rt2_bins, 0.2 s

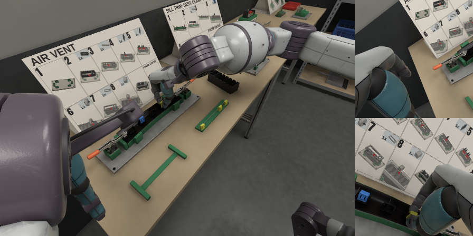R 765 195 66, 8 2 -100, 100 3 8, 0, tips 21 44 153, 24 70 155, 9 55 79. L 579 531 184, 0 0 -100, -99 -17 0, 83, tips 21 14 152, 22 -126 154, 9 -54 93. Camera 353 483 493, 52 -46 -72, -66 -75 0

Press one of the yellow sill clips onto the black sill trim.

0 128 128 130 128 128 128 255 128 128 128 128 128 128 128 128 128 128 128 128 128 128 128 77 128 128 128 128 128 128 128 128 128
